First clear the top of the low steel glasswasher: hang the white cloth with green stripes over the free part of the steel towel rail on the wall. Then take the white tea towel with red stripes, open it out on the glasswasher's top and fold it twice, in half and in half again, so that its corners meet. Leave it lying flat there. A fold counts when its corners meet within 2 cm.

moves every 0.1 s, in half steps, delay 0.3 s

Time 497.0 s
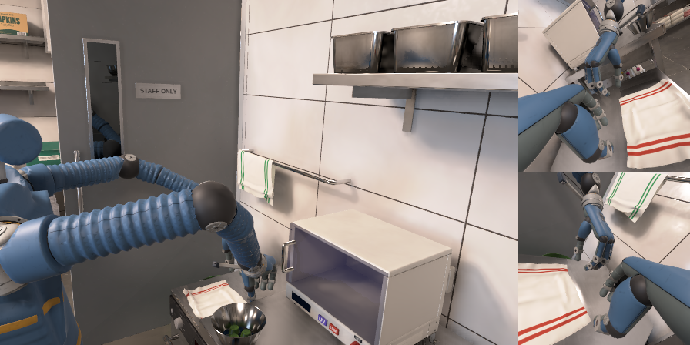C513 R507690563505598520529480594050t526537698i537613700m507613699r478614694e473559439 L488691610505600492423508563042t526460698i537391699m507391700r478390693e363586630

L496496499
hold
hold
hold
R498498500 L496498501
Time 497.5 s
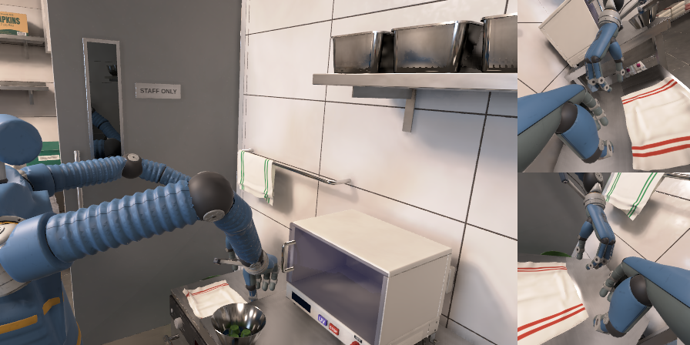C513 R507689562505598517529482594050t527537698i537613700m507613699r478614694e472556440 L489691610505600495423507563042t526460698i537391699m507391700r478390693e364585629

R498498502
L494498501
L496498501
hold
hold
hold
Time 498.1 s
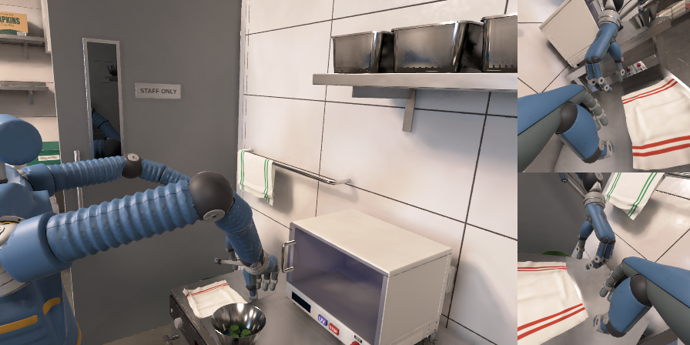C513 R507689562505598517529482594050t527537698i537613700m507613699r478614694e472556441 L489691611505600495423507563042t526460698i537391699m507391700r478390693e364585629

R483498497502496500500 L495498493502502502500t500490500i500507501m500509500r500508500
R464498493502492500500 L491498485502506502500t500487500i500511501m500512500r500511500
R435502489504486499500 L488498472503512504500t500488500i500513500m500512500r500512500
R413502485506480499500 L484498462505516503500t501492498i500506498m500503499
R395506482508476498500 L483500456505520503500t500498499i500503499m500503499r500502500
R388508480508474500500 L480502453505520503500t500494498i500505499m500502499r500501500
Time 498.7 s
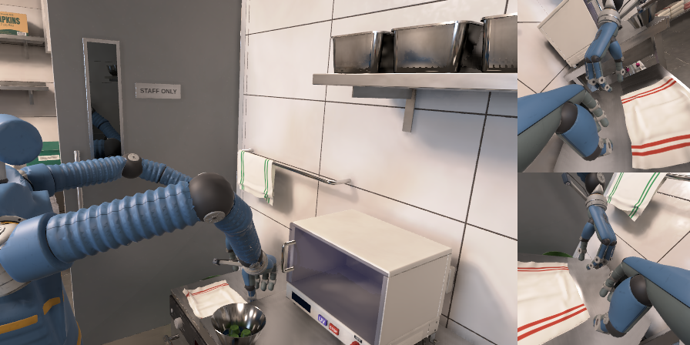C513 R503689561505598518526481595050t526537698i537613700m507613699r478614694e472557437 L489692609504600496424506565023t526450699i537400701m507401700r478399694e365585628

R390510479508476500500 L482504451503520504500t501486496i500510498m500505499
R400514479506478501500 L481504447503520504500t500501501i500500501m500500501
R414522476505484503500 L484508442503518504500t500500501i500499500m500501500
R430526477 L488510439505516503500t499509503i500494502m500498501
R444528476501496504500 L491510443503512504500
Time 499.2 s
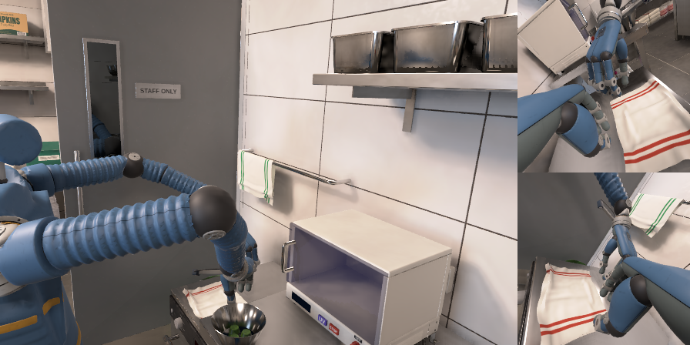C513 R480691558504597525509475596050t526537698i537613700m507613699r478614694e475563426 L485693599501600499435502576001t527436695i537411698m507407698r478404694e368584625

R457528478 L492508451502510502500i500498501
R464522481 L492504471t500501500
R471518485 L493502485
R475514487 L495498495
R480512490
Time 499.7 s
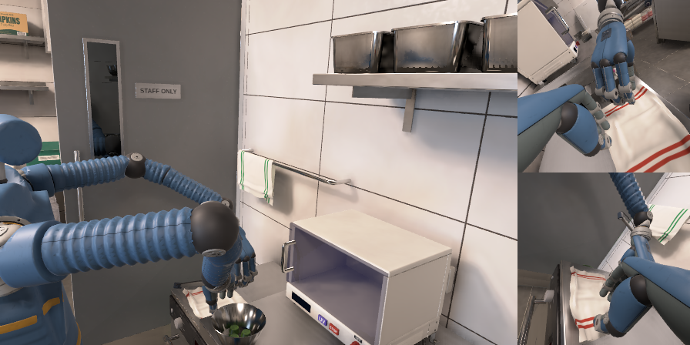C513 R467697552502596527504473596050t526537698i537613700m507613699r478614694e476569422 L483695587499600501443498582014t526445698i537405700m507405700r478404694e372583621

R482510491
R487506494
hold
hold
hold
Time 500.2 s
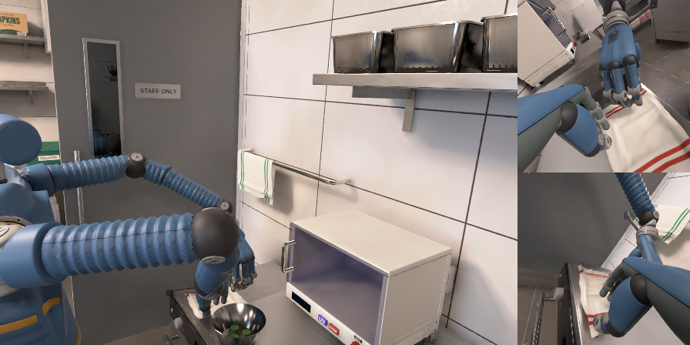C513 R462701550501596526504474596050t526537698i537613700m507613699r478614694e477571422 L483696586499600501444499583014t526445698i537405700m507405700r478404694e372583621

R498498500
R496500499
R496504499
R496504499
R496506499
R496504501
hold
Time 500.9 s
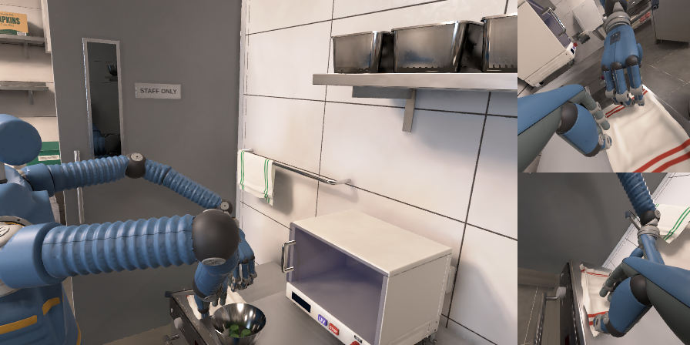C513 R461702549501597526504474596050t526537698i537613700m507613699r478614694e477572422 L483696586499600501444499583014t526445698i537405700m507405700r478404694e372583621

Rt500499500
hold
R496500501500500500500
Rt500498500
hold
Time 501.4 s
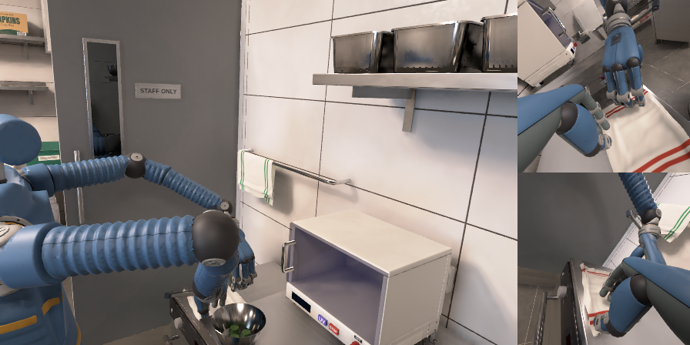C513 R461703549501597526504474597049t526538698i537613700m507613699r478614694e477572422 L483696586499600501444499583014t526445698i537405700m507405700r478404694e372583621

Rt501498500
Rt501498500
hold
Rt501497500
R496498501t501497501 L498496500
R496490501 L507494503
R495480505 L517490505
R489466515500496500500 L530486508
R482456530500490498500t500501500 L535484509
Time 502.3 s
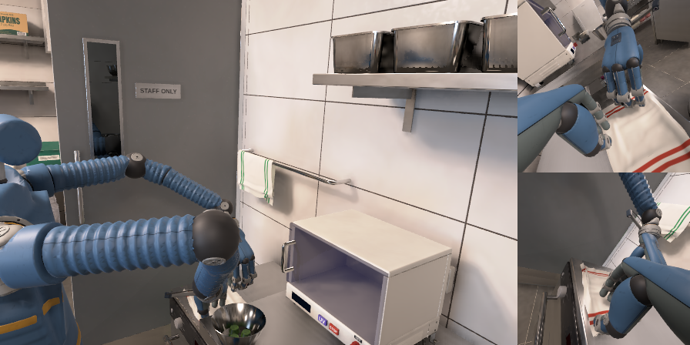C513 R461703549501597526504474597050t527537698i537613700m507613699r478614694e477572422 L483696586499600501444499583014t526445698i537406700m507405700r478404694e372583621

R469460551500480498500t499502500 L528486509
R459470569500470498500 L517490505
R447482584500464500500 L505494503502500500500
R442486589500460500500 L500496500
R441486591502460500500
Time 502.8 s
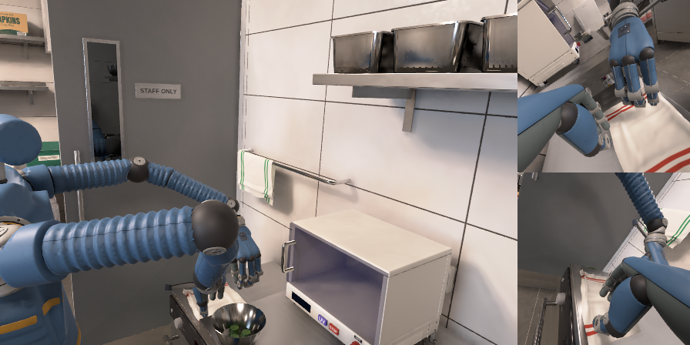C513 R458696556499597526496474597051t527536698i537613700m507613699r478614694e476567429 L490694588499600500444499583014t526445698i537406700m507405700r478404694e377587615

R441488591502462500500
R442492589504466501500
R445500584504470501500
R448508578504474501500
R451512573504478499500
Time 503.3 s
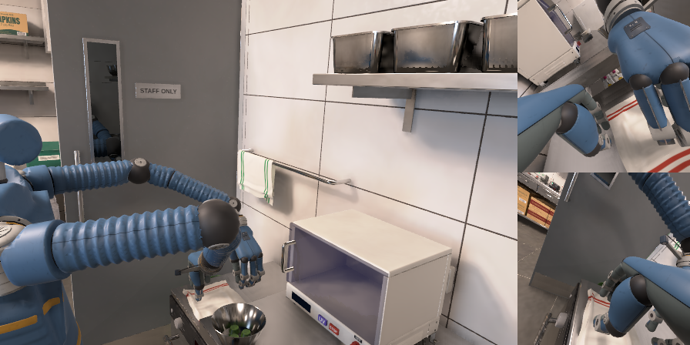C513 R445694576491597522466476591050t526537698i537613700m507613699r478614694e475576446 L490694588499600501444498583014t526445698i537406700m507405700r478404694e377587615

R455516562504484499500
R461516549506488499500
R468516525
R475516505504496499500
R478516492
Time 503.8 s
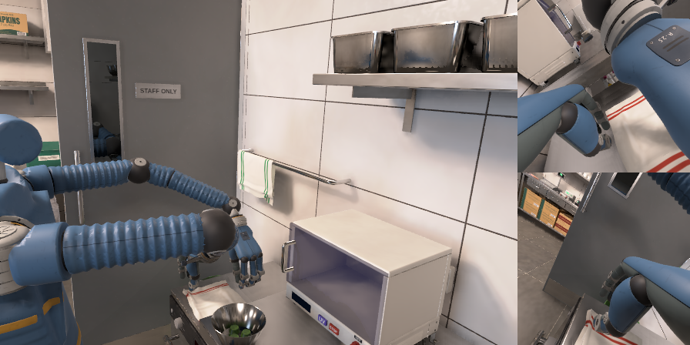C513 R434697593486597520448476582050t526537698i537613700m507613699r478614694e472587462 L490694588499600501444498583014t526445698i537406700m507405700r478404694e377586615

R482516489
R486512491
R491508494
hold
hold
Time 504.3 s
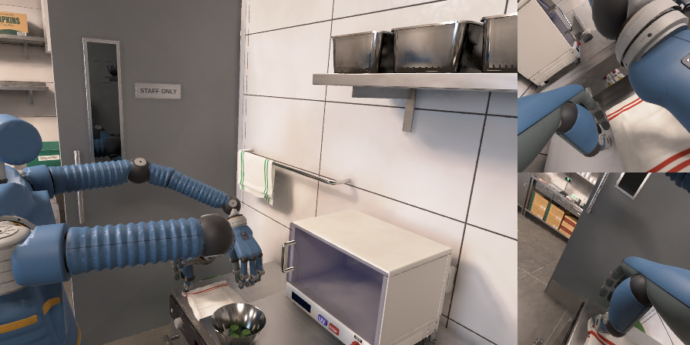C513 R429701594486597521446475580050t526537698i537613700m507613699r478614694e472590464 L490693588499600501444499583014t526445698i537406700m507405700r478404694e377586615

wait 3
R499498496 L497494496
hold
L499494496
hold
R498496498
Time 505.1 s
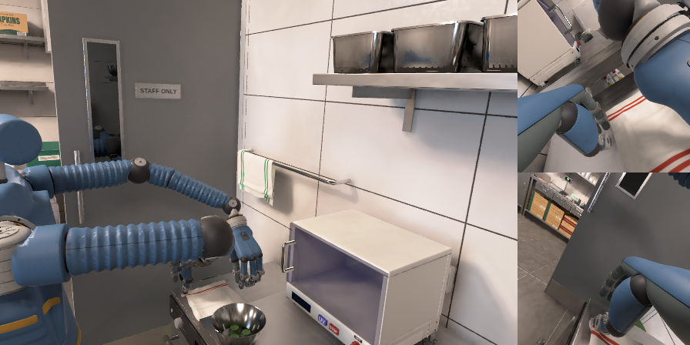C513 R428702593486597521446474580050t526537698i537613700m507613699r478614694e472591463 L490693588499600501444499583014t526445698i537406700m507405700r478404694e377586615

hold
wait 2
R498500498
hold
hold
R498498498
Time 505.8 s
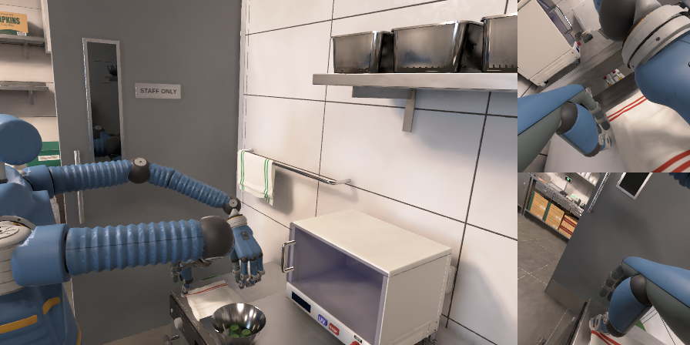C513 R428702593486597521446474580050t526537698i537613700m507613699r478614694e472591463 L491693588499600501444499583014t526445698i537406700m507405700r478404694e377586615

R498500498500502502500
Rt501500499
hold
R498500498
hold
hold
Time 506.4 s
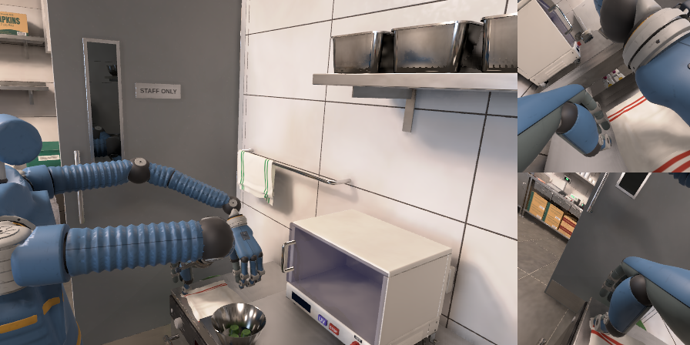C513 R428703593485597521447474581049t526537698i537613700m507613699r478614694e472592463 L491693588499600501444499583014t526445698i537406700m507405700r478404694e377586615

Rt500499501
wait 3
R500492498
R500484498
R503472495
R507462493500500498500t500504500i500496500m500496500r500496500 L495496497
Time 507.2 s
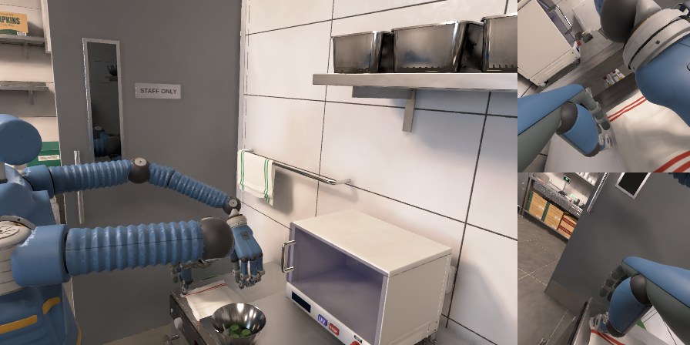C513 R428702593485597521447474581050t526537698i537613700m507613699r478614694e472592463 L491693588499600501444499583014t526445698i537406700m507405700r478404694e377586614

R515462485497498496500t500512500i500488500m500489500r500488500 L491498498
R524468477495498495500t500512500i500488500m500489500r500488500 L489498496
R532482467491498494500t500512500i500487500m500488500r500488500 L485500497
R537490462489500494500t500502499i500498499m500499500r500494500 L485500495
R540496457488500492500t501512497i500493498m500497499r500495500 L483500495500500498500
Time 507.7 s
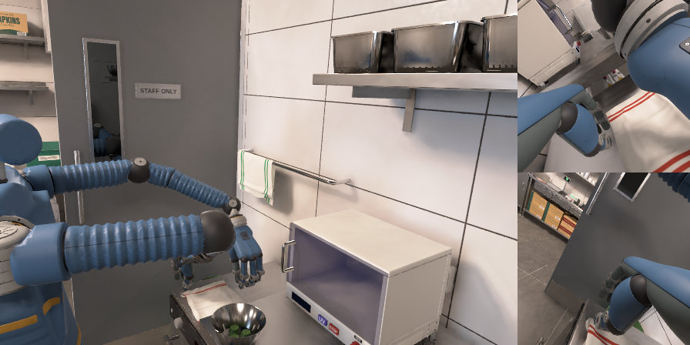C513 R431696591487597520446476581030t527547698i537603700m507603699r478604694e472585461 L490693588499600501444498583014t526445698i537406700m507405700r478404694e377586615

R542496457488500492500t500501500i500499500m499500500 L483500495
R542496455486498493500t501509498i500493499m500496499 L483502495
R542496457486498493500t501516495i499490497m500494498 L483500495
R544498456486498491500t499498500i500501500m500501500 L483502495
R544498456488500490500t500503499i500499500m500499500 L483500497
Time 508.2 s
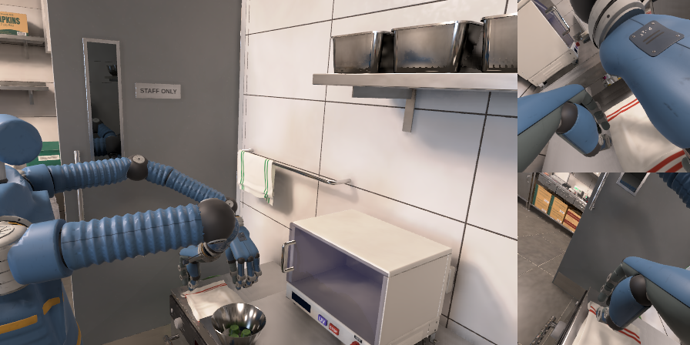C513 R440696581492599512445485582014t527556697i537595699m507598699r478596694e473576458 L487694587500600501444499583014t526445698i537406700m507405700r478404694e374584618

R540496457488500490500t499490504i500505503m500500502 L483500497
R537496460488500492500t500501500i500500501m500499500 L485500495
R529496470491498494500t499494502i500503501m500499501 L487498496
R520496480491498496500 L491498496e504528499
R510498490 Le507530496
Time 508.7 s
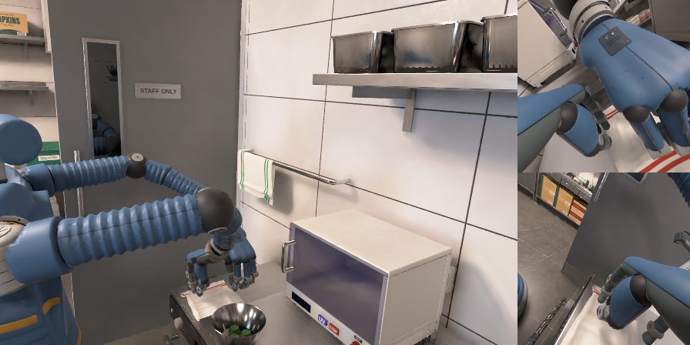C513 R450696571498600503444496583010t527558697i537593700m507595699r478596694e472569455 L484695586500600501444499583014t526445698i537406700m507405700r478404694e372583621

L496498499498500500500
hold
R498496498
hold
hold
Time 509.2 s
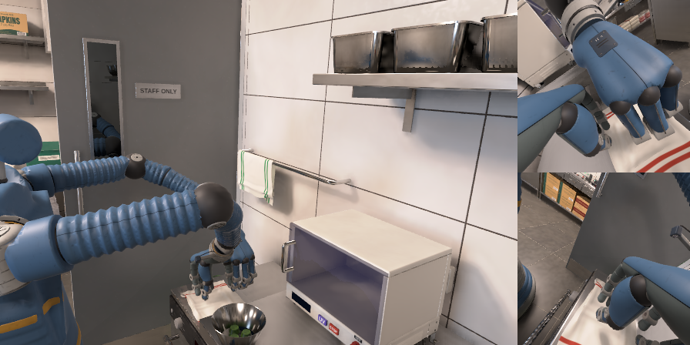C513 R453696568500600499443500582013t526555698i537595700m507595700r478596694e471567456 L483696586500600501444499583014t526445698i537406700m507405700r478404694e371584622

R495504497 L496504499
R493512497 L496512499
R489522494 L494522499
R487528494500500498500 L492528500500498500500
R489526494 L491526498
R491520496 L491520498
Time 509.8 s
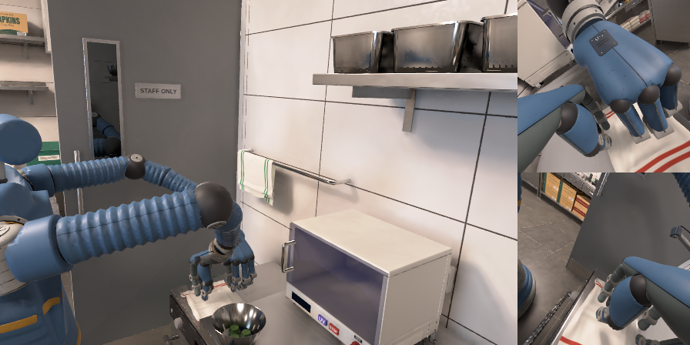C513 R453697568500600499443501582013t526555698i537595700m507595700r478596694e471568456 L482697586500600500444500583014t526445698i537406700m507405700r478404693e371585622

L494508499
R495502497
hold
hold
hold
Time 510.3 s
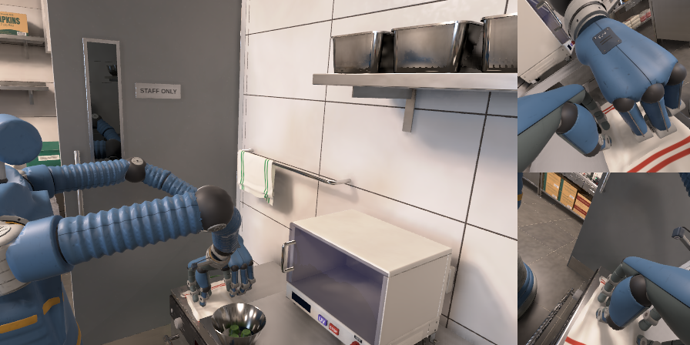C513 R451702567501600499443501582013t526555698i537595700m507595700r478596694e471569457 L481702586500600500443500582014t526445698i537406700m507405700r478404694e371588622

L498498498
R498504500 L498504498
R500512500 L500512498
R500518500 L500518498
R500518500502498500500 L498518498502498500500
R498512500 L497514496
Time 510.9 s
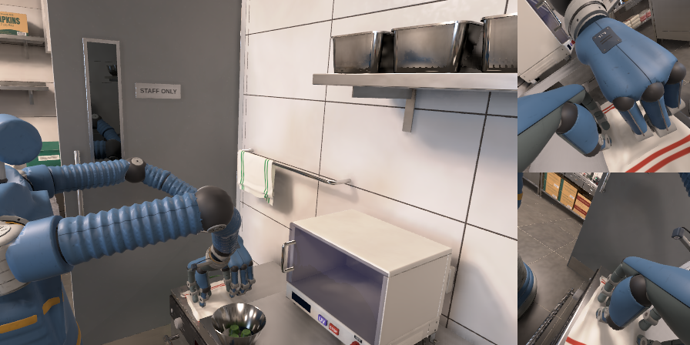C513 R451704567501600499443501582013t526555698i537595700m507595700r478596694e471570458 L481703586500600500443500582014t526445698i537406700m507405700r478404694e371589622

R498508498 L496510499i500499500
L496508499
R500506498m500501500 L496506501i500498500
R500504498i500502501 L496504499i500498500
Rt501500501
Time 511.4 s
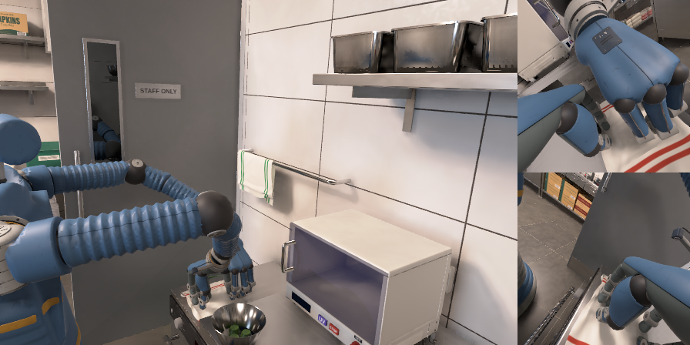C513 R451706567501600500443500582013t526555698i537593699m507594700r478596694e472573458 L482706586500600501442499582013t526445698i537407700m507405699r478404693e372590622

R499504496i500503501 Lt500501500m499500500
Li500498501
hold
Rt500499500
Ri501503501
Rt500505500i500498501m500496500r500496500 Lt500497501i500502501m501504501r500504500
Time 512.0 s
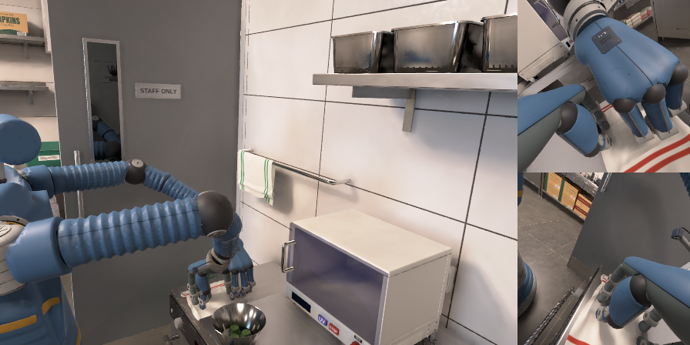C513 R451705567501600500443500582013t527556698i537594699m507595699r478596694e472573458 L482706586500600501442499582013t526445698i537406699m506405699r478404693e372590622

Ri500496500m500495500r500495500 Lt500496500i500504500
R497504496t500505500i500495500m500495500r500495500 Lt500495500i500505500m500505500r500505500
Rt500505500i500494500m500495500r500495500 L496504499t500494500i500506500m500506500r500505500
Rt500505500i500495500m500495500r500495500 Lm500505500r500505500
Rt500505500i500495500m500495500r500495500 Lt500495500i500505500m500505500r500505500
Rt500506500i500495500m500495500r500494500 Lt500494500i500506500m500505500r500505500
Rt500507499m500495500r500494500 Lt500494500i500506500m500505500r500505500
